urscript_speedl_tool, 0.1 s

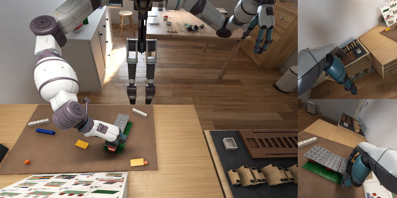R -134 663 319, 4 99 9, 97 -1 -23, 33, tips 23 21 137, 24 95 139, 9 55 82. L 552 336 721, 0 100 0, -6 0 100, 119, tips 21 13 152, 30 -130 154, 6 -130 154. Base. Camera 748, 4 74 67, 100 -6 0

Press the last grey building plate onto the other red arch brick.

speedl(in_tool([0.010, 0.000, 0.003, 0.00, 0.00, 0.00]), a=5) # right
rq_move(217) # right
set_thumb([0.000, 0.000, 0.000]) # right
set_index([0.000, 0.000, 0.000]) # right
set_middle([0.000, 0.000, 0.000]) # right
speedl(in_tool([0.000, 0.000, 0.000, 0.00, 0.00, 0.00]), a=5) # left
rq_move(0) # left
set_thumb([0.000, 0.000, 0.000]) # left
set_index([0.000, 0.000, 0.000]) # left
set_middle([0.000, 0.000, 0.000]) # left
set_base([0.000, 0.000, 0.00])
